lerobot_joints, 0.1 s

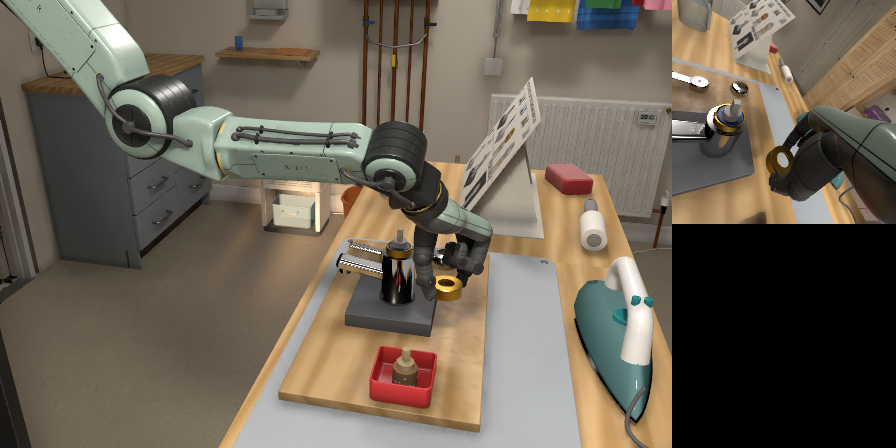R joints 21 34 59 30 -71 -57, 737 -139 120, 0 -1 -100, 85 52 0, 25, tips 20 29 148, 20 91 150, 8 54 75, -13 51 67. Torso joints 841. Base. Camera 521 -963 607, 6 91 -42, 100 -6 0
{"j1.pos": 21.2, "j2.pos": 34.0, "j3.pos": 58.6, "j4.pos": 30.1, "j5.pos": -70.5, "j6.pos": -57.3, "grip.pos": 21, "thumb_x.pos": 19.7, "thumb_y.pos": 28.7, "thumb_z.pos": 148.1, "index_x.pos": 19.7, "index_y.pos": 91.1, "index_z.pos": 149.8, "middle_x.pos": 8.1, "middle_y.pos": 53.8, "middle_z.pos": 75.4, "ring_x.pos": -13.4, "ring_y.pos": 51.1, "ring_z.pos": 67.0, "t1.pos": 840.6, "forward.pos": 0.0, "left.pos": 0.0, "turn_left.pos": 0.0}

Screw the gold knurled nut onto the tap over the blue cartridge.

{"j1.pos": 21.2, "j2.pos": 37.4, "j3.pos": 57.8, "j4.pos": 34.7, "j5.pos": -82.3, "j6.pos": -70.3, "grip.pos": 8, "thumb_x.pos": 20.8, "thumb_y.pos": 43.2, "thumb_z.pos": 145.1, "index_x.pos": 21.6, "index_y.pos": 74.7, "index_z.pos": 147.1, "middle_x.pos": 8.1, "middle_y.pos": 53.9, "middle_z.pos": 75.3, "ring_x.pos": -13.4, "ring_y.pos": 51.2, "ring_z.pos": 66.9, "t1.pos": 840.7, "forward.pos": 0.1, "left.pos": 0.0, "turn_left.pos": 0.0}
